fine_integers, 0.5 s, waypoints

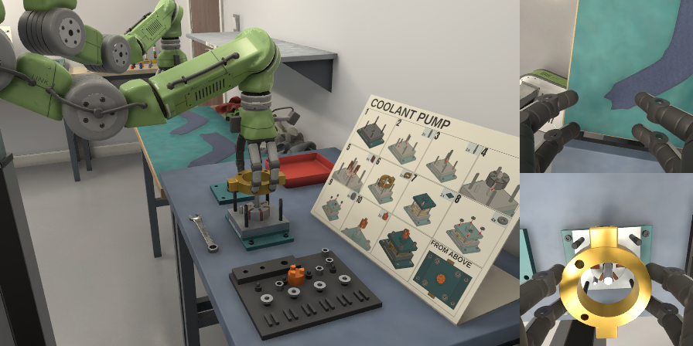R 479 -52 122, -1 0 -100, 18 -98 0, 75, tips 20 -46 146, 18 45 147, -18 45 146, -18 -46 146. L 296 560 170, 0 0 -100, 92 39 0, 55, tips 19 35 146, 18 -36 146, -18 -35 147, -18 35 146. Base. Camera 369 -899 481, 13 92 -38, 99 -14 -1
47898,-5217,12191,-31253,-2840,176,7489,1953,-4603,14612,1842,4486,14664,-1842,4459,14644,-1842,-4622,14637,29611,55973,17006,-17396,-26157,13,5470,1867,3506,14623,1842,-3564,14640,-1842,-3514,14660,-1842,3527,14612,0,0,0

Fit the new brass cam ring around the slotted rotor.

48095,-5528,8266,-31304,-3341,60,5993,1841,-1354,13938,1942,-314,13164,-1742,-341,13145,-1742,278,13237,29582,56074,16973,-17396,-26158,10,5466,1871,3485,14619,1842,-3619,14630,-1842,-3489,14656,-1842,3538,14617,10,-8,-1
